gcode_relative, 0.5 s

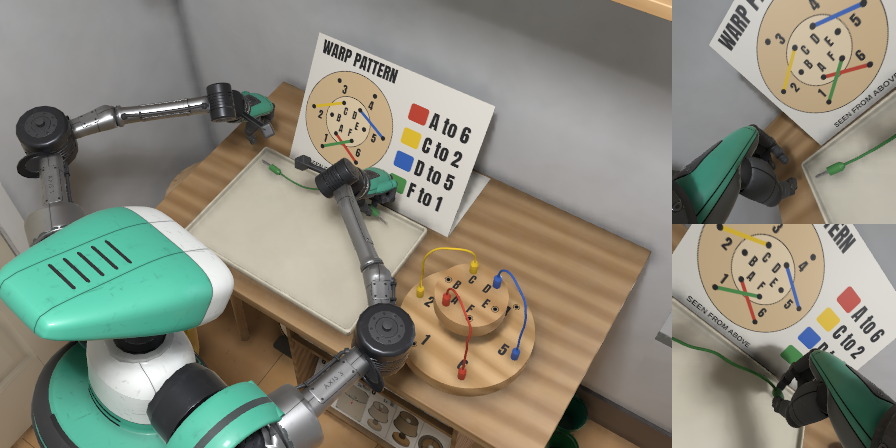R 645 65 70, 2 -10 -99, 98 18 0, 1, tips 16 35 124, 19 58 125, 6 45 63, -11 43 56, -22 42 51. L 599 374 100, -4 17 -98, -98 -21 0, 11, tips 15 -28 125, 15 -66 126, 6 -43 74, -10 -40 66, -21 -39 59. Base. Camera -52 -639 1356, 38 45 -80, 72 -69 -5

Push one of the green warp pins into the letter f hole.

T1 G91 G1 X-2.1 Y0.7 Z1.9 A15.5 B3.0 C0.3 S0.0
T2 G91 G1 X0.0 Y0.0 Z0.0 A0.0 B0.0 C0.0 S11.2
